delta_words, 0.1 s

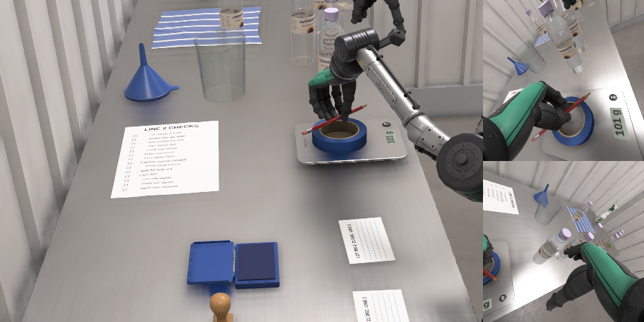R 249 619 1616, 0 100 0, -70 0 71, 96, tips 15 -12 123, 21 106 124, 4 106 125, -13 107 122, -28 104 102. L 154 750 1466, 9 99 5, 46 0 -89, 3, tips 16 -38 124, 21 -57 126, 4 -55 125, -13 -52 122, -28 -52 109. Camera 827, -3 50 86, 100 7 0

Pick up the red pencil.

L up 10 tipaway 0 close 2t501486495i499509496m500505498r501504498l501501500
